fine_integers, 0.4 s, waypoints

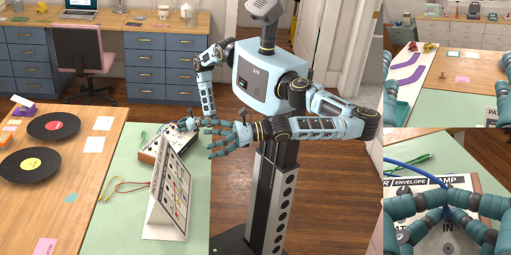R 158 -518 85, 47 -78 -43, -87 -50 -4, 0, tips 19 -5 108, 19 6 108, -19 10 130, -19 -11 130. L 543 331 630, 88 -45 -15, -45 -89 0, 112, tips 19 66 131, 19 -66 131, -19 -66 131, -19 66 131. Base. Camera 1171 1223 1374, -45 -71 -54, -85 52 2
15830,-51848,8513,19691,-11800,12848,0,1857,-502,10836,1857,570,10828,-1857,1010,12989,-1857,-1102,12971,54330,33110,63037,21147,-5042,18152,11170,1856,6607,13106,1857,-6612,13102,-1857,-6612,13102,-1857,6612,13102,0,0,0

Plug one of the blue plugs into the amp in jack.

15885,-51802,8533,19737,-11826,12817,13,1857,316,10060,1857,-790,9637,-1857,149,12647,-1857,-332,12672,54391,33005,63055,21157,-5044,18140,11170,1856,6611,13104,1857,-6612,13102,-1857,-6611,13103,-1857,6615,13100,7,7,-10
